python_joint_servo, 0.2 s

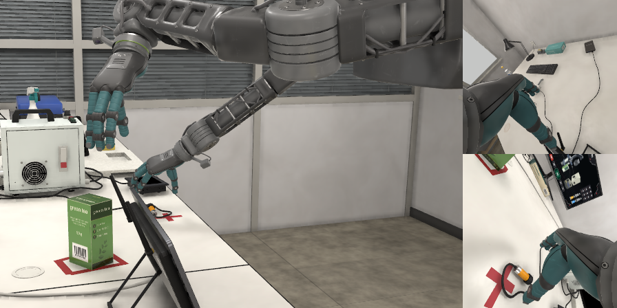R joints -36 63 4 74 6 -7 37, 347 -736 84, 8 -46 -88, 100 0 10, 96, tips 16 -13 122, 21 104 125, 4 106 125, -13 106 122. L joints 76 0 -78 70 40 -115 115, 586 -15 375, 0 0 -100, -55 -84 0, 96, tips 15 12 123, 21 -106 124, 4 -106 125, -13 -107 122. Torso joints 487. Base. Camera 740 995 548, -33 -92 -20, -94 34 2
right.servo_j([-0.626, 1.104, 0.065, 1.300, 0.109, -0.130, 0.649])
right.gripper.move(0.096)
right.move_thumb(0.016, -0.013, 0.122)
right.move_index(0.021, 0.104, 0.125)
right.move_middle(0.004, 0.106, 0.125)
right.move_ring(-0.013, 0.106, 0.122)
left.servo_j([1.332, 0.004, -1.361, 1.230, 0.695, -2.012, 2.013])
left.gripper.move(0.096)
left.move_thumb(0.015, 0.012, 0.123)
left.move_index(0.021, -0.106, 0.124)
left.move_middle(0.004, -0.106, 0.125)
left.move_ring(-0.013, -0.107, 0.122)
torso.move(0.487)
base.move(0.000, 0.000, 0.000)

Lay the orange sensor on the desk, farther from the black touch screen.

right.servo_j([-0.550, 1.088, 0.002, 1.234, 0.105, -0.102, 0.638])
right.gripper.move(0.090)
right.move_thumb(0.015, 0.000, 0.124)
right.move_index(0.021, 0.097, 0.126)
right.move_middle(0.004, 0.098, 0.125)
right.move_ring(-0.013, 0.099, 0.122)
